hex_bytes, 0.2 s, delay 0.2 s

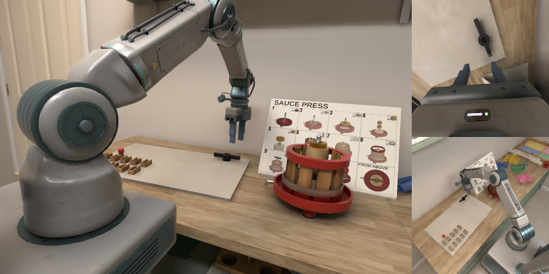R 127 229 903, 0 100 0, 63 0 78, 50. Base. Camera 344, 1 24 97, 100 -4 0

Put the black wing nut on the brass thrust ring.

8AC85188C8047FC6808BD800800800
